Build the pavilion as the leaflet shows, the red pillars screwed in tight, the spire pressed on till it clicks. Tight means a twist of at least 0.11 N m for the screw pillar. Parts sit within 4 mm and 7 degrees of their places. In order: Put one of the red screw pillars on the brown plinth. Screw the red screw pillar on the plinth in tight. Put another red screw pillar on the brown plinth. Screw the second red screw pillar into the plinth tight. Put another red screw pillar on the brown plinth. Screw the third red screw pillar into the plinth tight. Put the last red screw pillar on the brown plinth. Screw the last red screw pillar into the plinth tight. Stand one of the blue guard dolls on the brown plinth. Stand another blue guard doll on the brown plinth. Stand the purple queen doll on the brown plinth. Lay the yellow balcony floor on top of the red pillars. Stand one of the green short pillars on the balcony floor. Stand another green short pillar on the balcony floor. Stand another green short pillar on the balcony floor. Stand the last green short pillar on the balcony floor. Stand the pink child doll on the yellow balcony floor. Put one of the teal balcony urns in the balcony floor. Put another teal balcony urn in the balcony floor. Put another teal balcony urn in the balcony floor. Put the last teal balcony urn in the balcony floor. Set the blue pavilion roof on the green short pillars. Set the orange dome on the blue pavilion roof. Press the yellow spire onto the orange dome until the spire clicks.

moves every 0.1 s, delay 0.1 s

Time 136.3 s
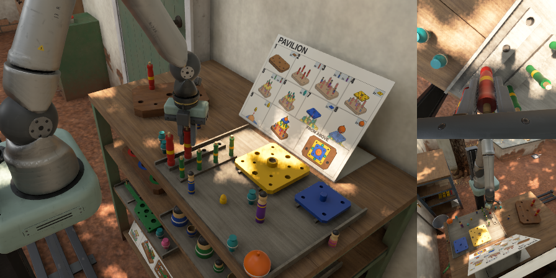C536 R484648456498600500598502483021e435515443

hold
hold
R499493500500497500500
R499486500500495500500
R499478500500493500500
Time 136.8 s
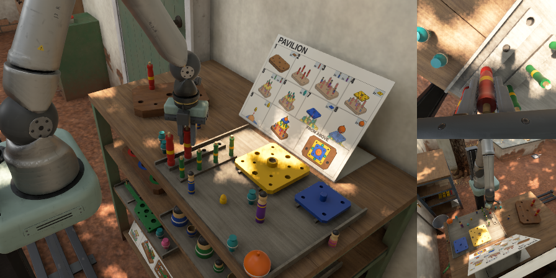C536 R484647456498600500599502485021e434515442

R499472501500490500500
R500465501500487500500
R502461500500485500500
R501465503500483500500
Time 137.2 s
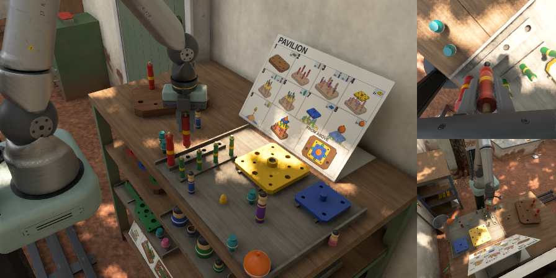C536 R484635456499600500600501500021e426510434

R499473508500483501500
R499481512500482500500
R499487514500482500500
R499492516500482500500
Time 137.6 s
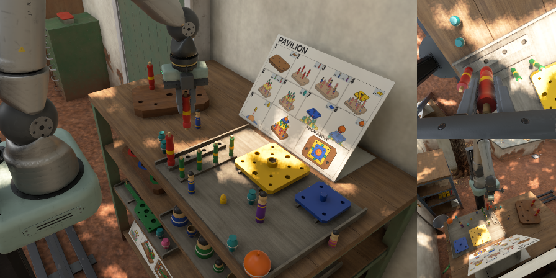C536 R484623459498600500597502526021e420507427

R500497518500482500500
R500500519500483500500
R499500520500483500500
R499500520500482500500
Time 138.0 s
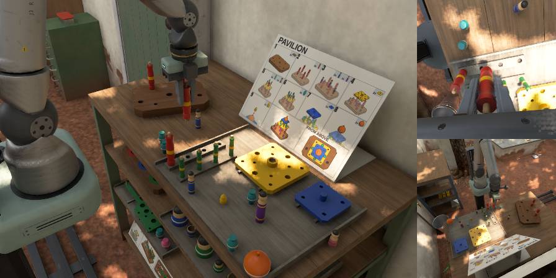C536 R483620467498600499586502551021e421508429

R499501520500482500500
R500501519500483500500
R500501518501483500500
R500501518501482500500
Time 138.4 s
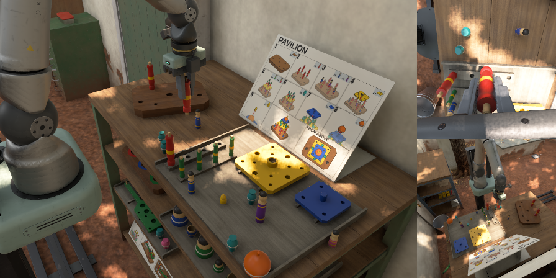C536 R483621476499600498569502572021e423509433

R499500519500482500500
R499500519500483500500
R499499520500483500500
R499499519500482500500
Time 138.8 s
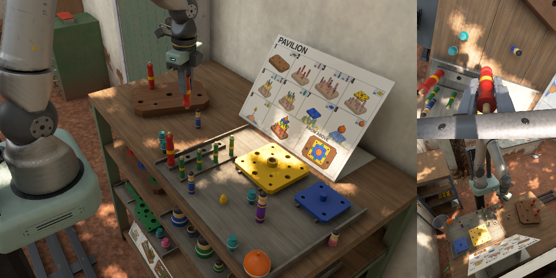C536 R482621484499600499547502588021e425510437

R499500520500482500500
R499500519500482500500e503504511
R499500519501482500500
R499500520501483500500
